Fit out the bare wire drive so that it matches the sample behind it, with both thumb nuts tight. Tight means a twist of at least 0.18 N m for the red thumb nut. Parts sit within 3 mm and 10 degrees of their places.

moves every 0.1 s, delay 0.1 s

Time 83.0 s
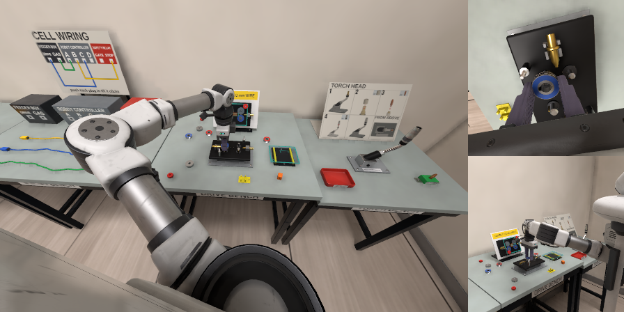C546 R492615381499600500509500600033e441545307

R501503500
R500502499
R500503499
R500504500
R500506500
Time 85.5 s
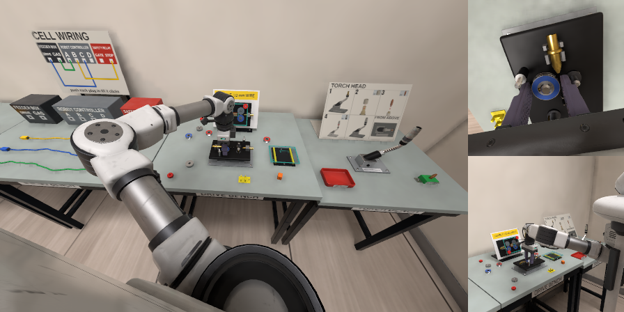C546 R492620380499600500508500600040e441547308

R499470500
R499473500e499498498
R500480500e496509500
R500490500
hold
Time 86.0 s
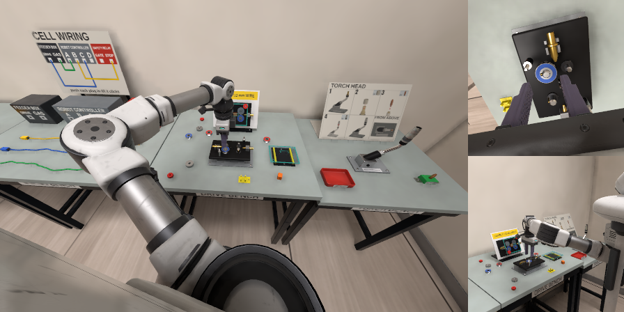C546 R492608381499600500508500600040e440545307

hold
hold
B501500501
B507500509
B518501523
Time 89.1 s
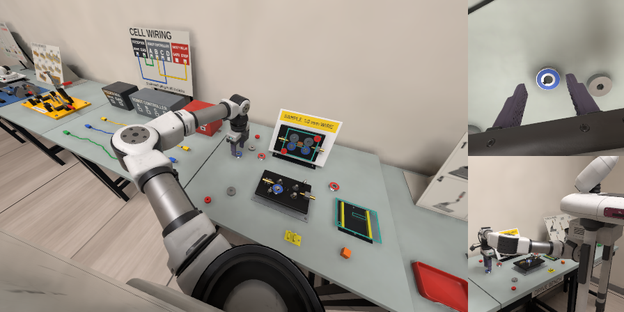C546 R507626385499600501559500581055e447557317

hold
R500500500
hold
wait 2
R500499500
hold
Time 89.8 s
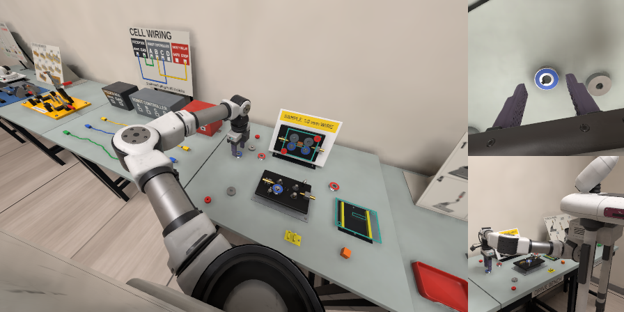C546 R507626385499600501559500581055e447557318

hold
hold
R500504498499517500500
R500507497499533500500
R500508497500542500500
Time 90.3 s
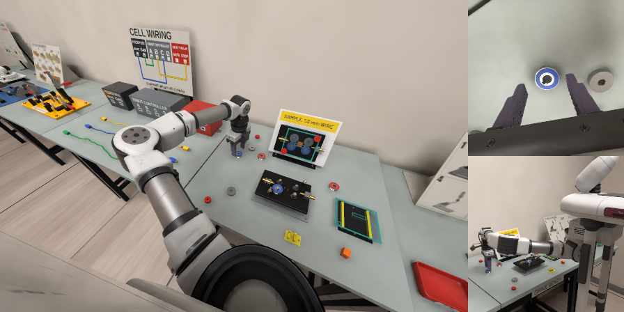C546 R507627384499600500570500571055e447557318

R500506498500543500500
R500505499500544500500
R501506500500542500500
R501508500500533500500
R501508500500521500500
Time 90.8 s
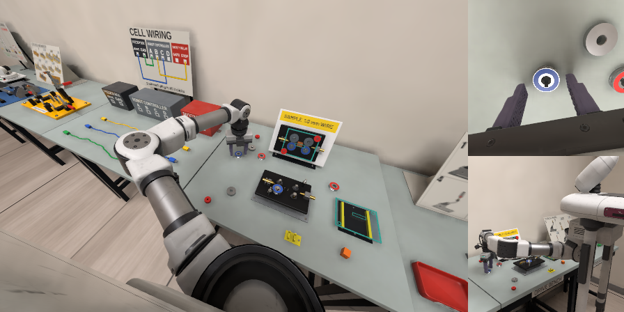C546 R507630384500600501600500505055e446561318

R500506500500510500500
R500504499500504500460
R500502499500501500460
R500501500500499500460
R500500500500499500460
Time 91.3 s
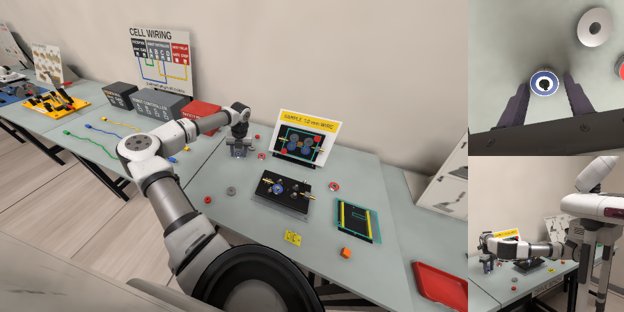C546 R507633383500600501600500490041e446563318

R500500500500500500466
hold
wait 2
R500490500
R501477499500501500500
R505460492500503500500
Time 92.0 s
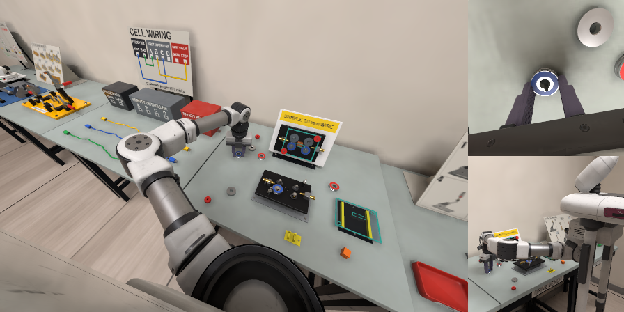C546 R507632383500600501600500491033e446562318

R511451483500505500500
R521453470500506500500e497477491
R530464458500507500500
R537478448499509500500
R541487443499510500500
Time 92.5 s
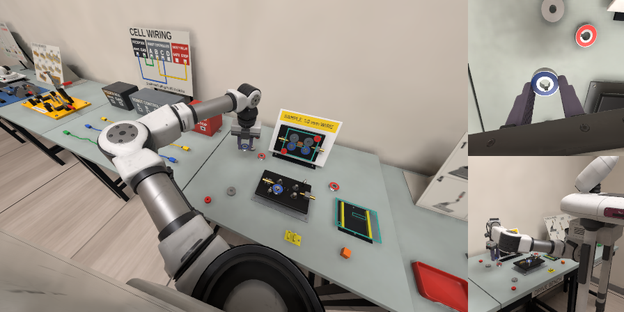C546 R515611372500600502598500482033e445552314

R543494443499510500500
R544496444499509500500
R544499444499509500500
R543501443500509499500
R541505446500508499500
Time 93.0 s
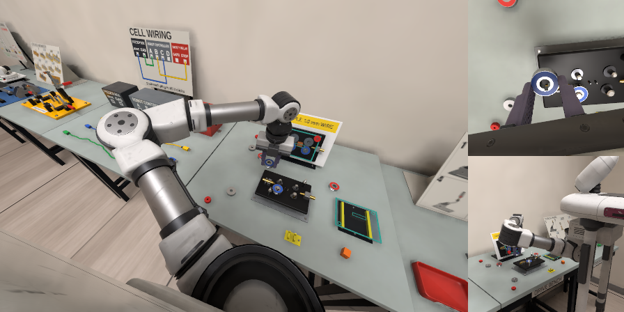C546 R535607343499600501594501466033e450545316

R538506451499507499500
R530508462499505500500
R521510473499503500500e519501513
R511513486e510506509
R504514495500501499500e503508505
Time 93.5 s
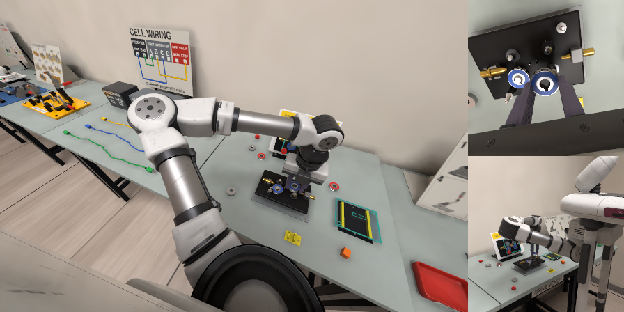C546 R551610321500600501590501456033e462543323

R500510499
hold
R500500500
hold
hold
hold
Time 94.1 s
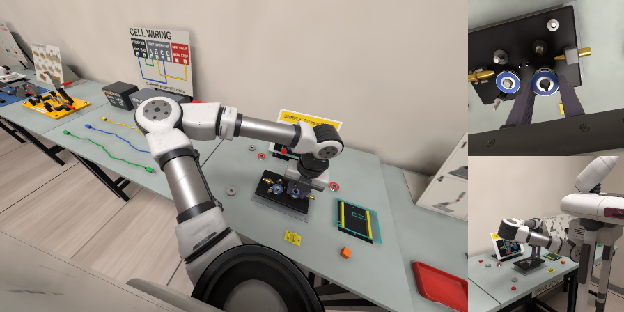C546 R552614320500600501590500456033e463545324

R501501500
hold
R501502500
R501502500
R501503500
R501503500
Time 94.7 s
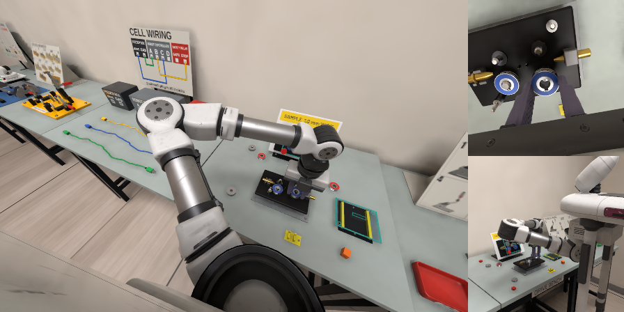C546 R553615320500600501590500456033e463545324

R500504500
R500504500
R499505499
R500506499
R499507499
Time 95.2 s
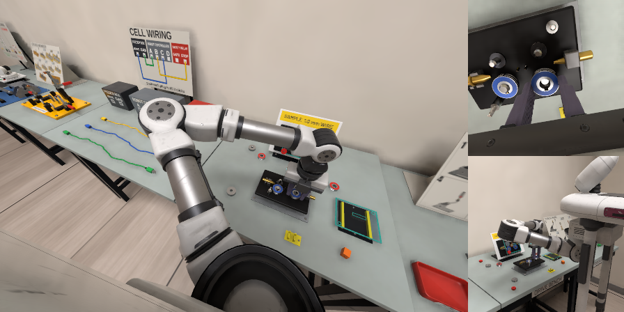C546 R553617320501600501590500456033e464546325

R499507498
R499507498
R499506498
R499504498
hold
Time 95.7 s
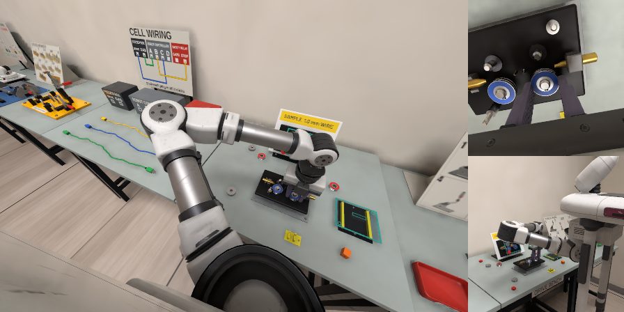C546 R553620320501600502590500456033e464547325

hold
R499502498499500501514
R499502498499500501507
hold
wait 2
R500501500
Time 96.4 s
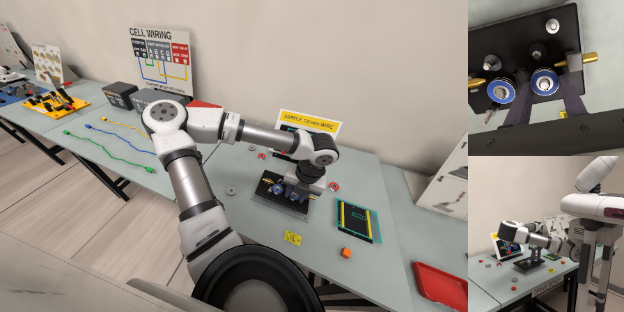C546 R552621320500600501590500456040e464547326

hold
hold
hold
R500489500
R498478501
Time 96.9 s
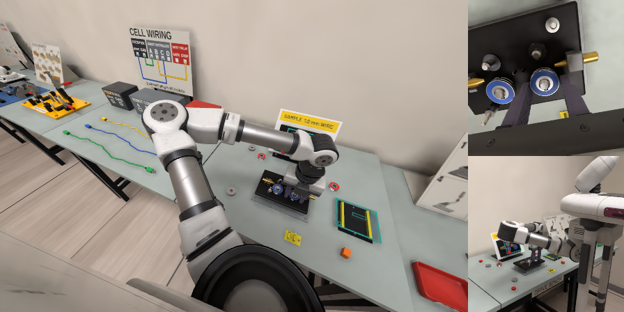C546 R552621320500600501590500456040e464547326

R488471504500501500500
R474471507500501500516
R456478510500501500500
R442487512500502500500e446510460
R436497513500503500500
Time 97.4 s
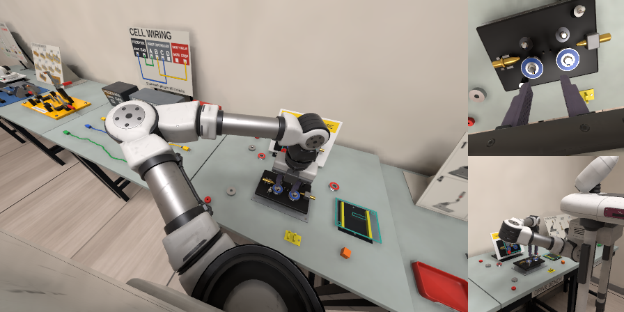C546 R540608323500600501589500454043e453543317

R436505514
R438515514500502501500
R442524514499502501500
R450534513499502500500
R459539512500502500500
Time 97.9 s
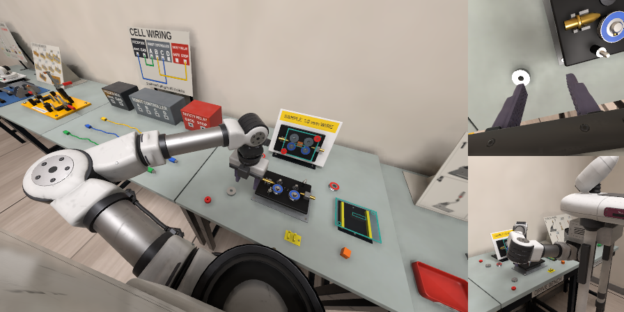C546 R509614331501600500587500451056e428554295

R472534509
R483524506
R493512503
R498505501
hold
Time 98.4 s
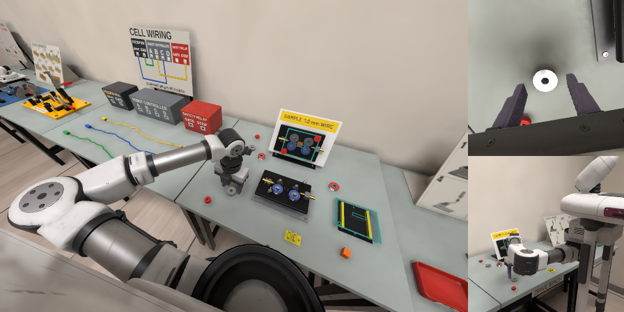C546 R498627334501600500586500449056e422563286

R500500500
R500500500
R499506500
R499512500
R499513500
R500511500
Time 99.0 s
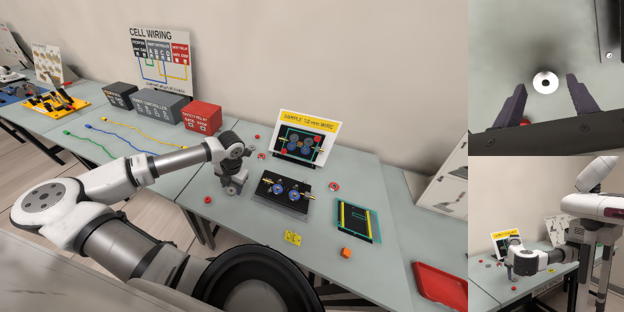C546 R498630334500600501586500449056e422564286

R500507500
R499504500
hold
hold
hold
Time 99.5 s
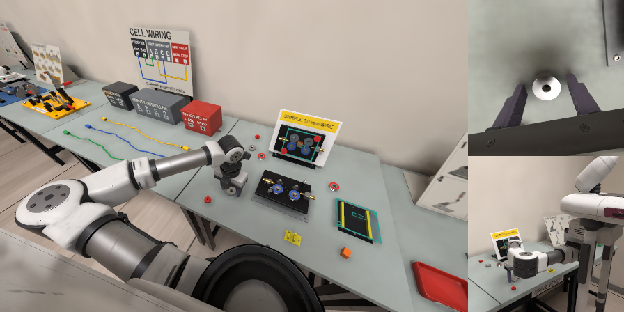C546 R498633334500600501586500449056e422565286

R500500500500500500460
R500500500500500500460
R500500500500500500460
hold
R500500500500500500460
R500500500500500500462
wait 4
R501491500
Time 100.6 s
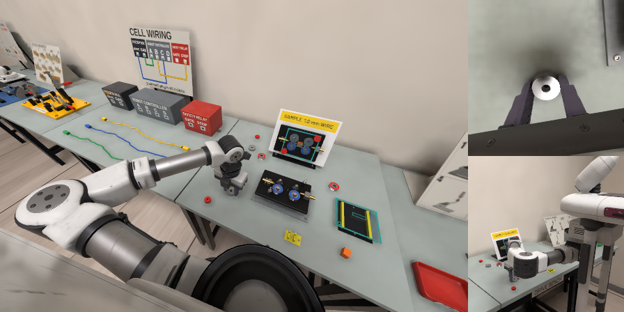C546 R498633334501600501586500449036e422565286

R502480501
R508465502500501500500
R518456503500502500500e510481515
R535457504500502500500
R549466504500502500500
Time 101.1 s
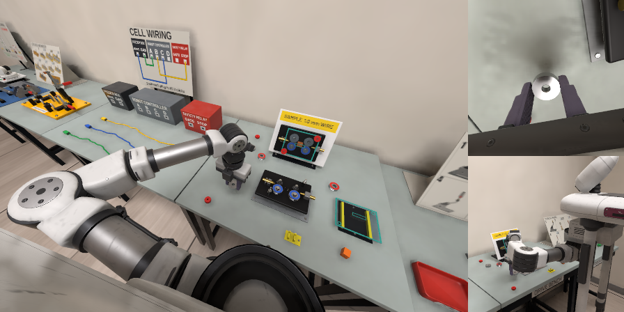C546 R501621335501600501586500448036e424559288

R558481504500503500500
R561492504
R562499502500502500500
R559501500500502500500
R547502500
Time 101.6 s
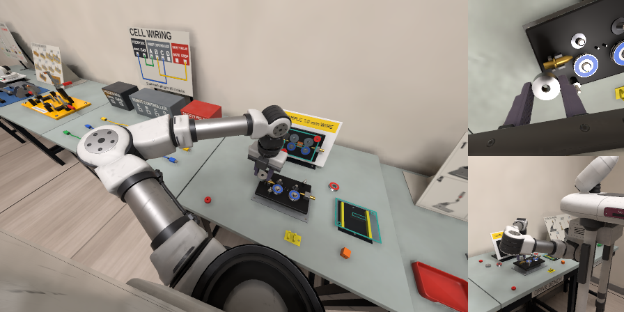C546 R529611336500600501584500445036e443551312

R534504500500501499500
R517507501
R506509501
R500507501
hold
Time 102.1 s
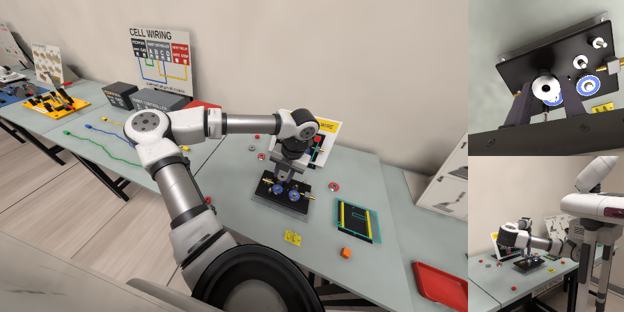C546 R544614336500600500583500444036e456551322

hold
hold
R499500501
R499502501
R499503501
R499503500
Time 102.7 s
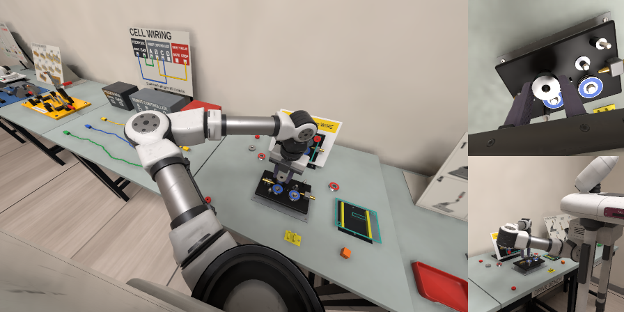C546 R544615336500600501583500444036e455551322

R500503500
R500503500
R500505500
R500506501
R499507500
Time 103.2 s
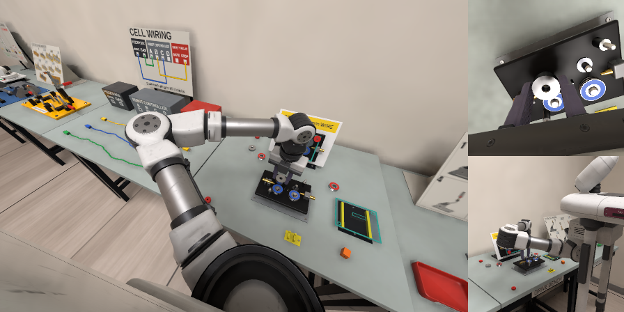C546 R544617337501600501583500444036e455552322

R499507500
R499507499
R499507499
hold
R499502499
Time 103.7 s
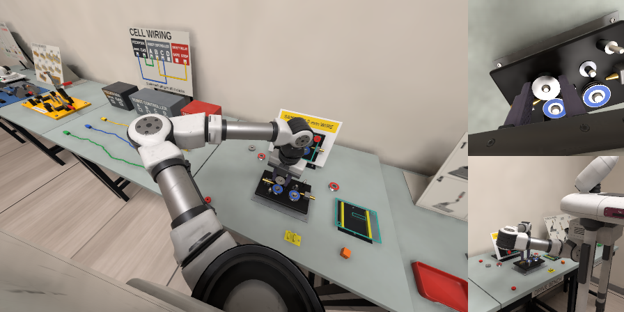C546 R544621337501600501583500444036e455554323

hold
hold
R499502499500500501515
R499502499500500501505
hold
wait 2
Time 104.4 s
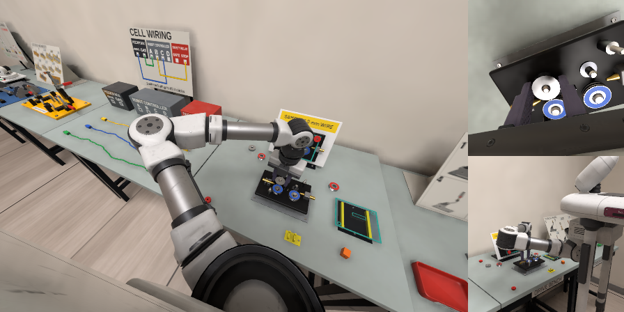C546 R544621337500600501583500444038e455554323

hold
hold
hold
hold
hold
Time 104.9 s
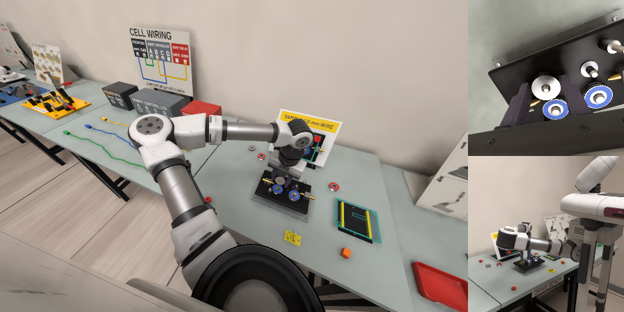C546 R544621336500600501583501444041e455554323

hold
hold
R500490500
R500482501
R495482505
R488488510500500500515
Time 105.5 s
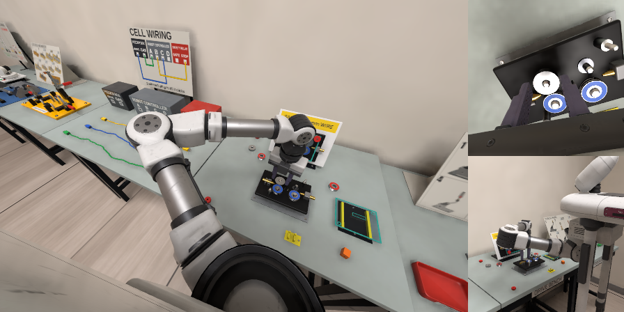C546 R544617337500600501583501444041e455552322

R474493521
R461495531e475508482
R453496539
R454497545
R465498555
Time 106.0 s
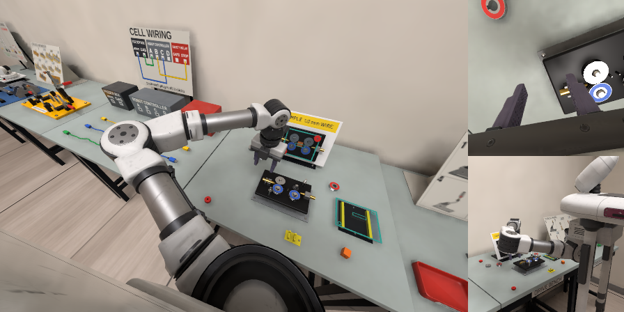C546 R527613351500600501583500444056e446553315

R479499564500500500500
R495503569
R505508568
R511520562
R511531553
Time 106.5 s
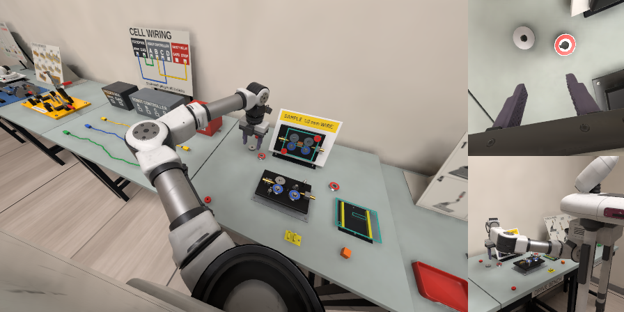C546 R522615384501600500583499444056e453557322

R508532537
R504525523
R502514510
hold
hold
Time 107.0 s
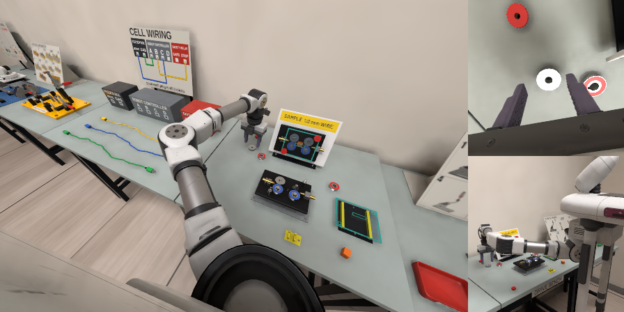C546 R524627397500600500583500444056e465565330

hold
R501500501
hold
R501503499
R502509497
R501514497
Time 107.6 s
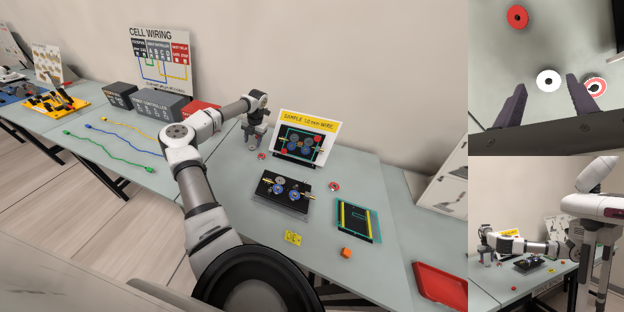C546 R525627397500600501583500444056e465565330

R500514498
R499510498
R500505499
R500502500
R500501500
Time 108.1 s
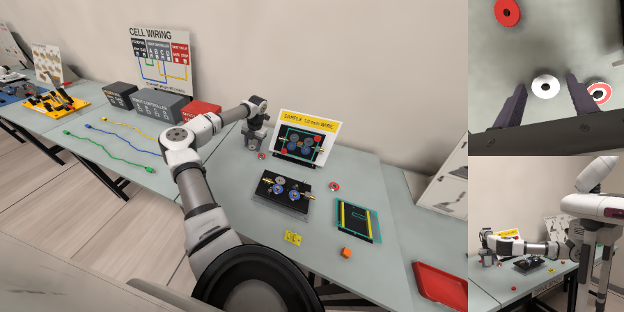C546 R525632396500600501583500444056e464567330

R500501500500500500460
R500500500500500500460
R500500500500500500460
hold
R500500500500500500460
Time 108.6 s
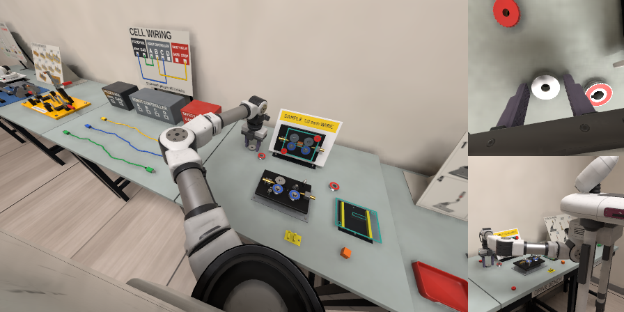C546 R525633396500600501583500444041e464567330

R500500500500500500464
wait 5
R500489501
R500475500500499500500
R500456492500498500500
R499446480500496500500
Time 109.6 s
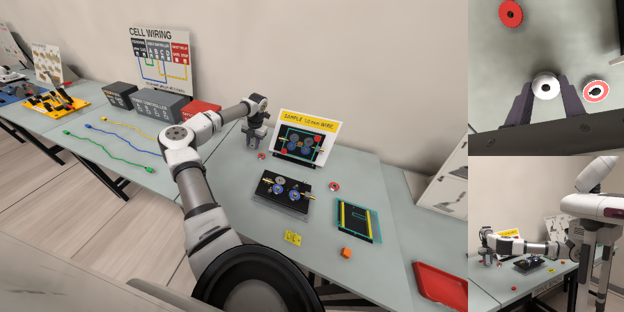C546 R525628396500600501583500444035e464565330

R494449461500495500500
R490462444499494500500e465480473
R492479433499494500500e462486469
R500491429499494500500
R516499431499493500500
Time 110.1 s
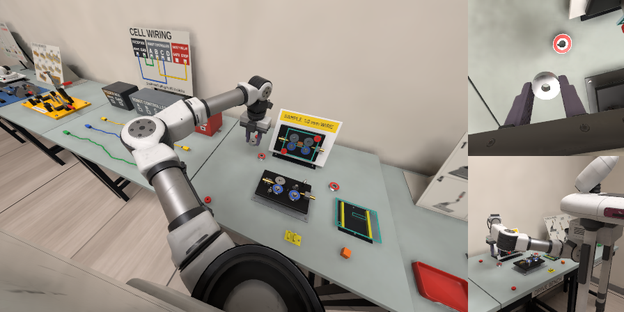C546 R522607375500600502588500452035e451553319

R532502436499493500500
R546503444499493500500
R554503451499493500500
R558504456499494500500
R557506459499495499500
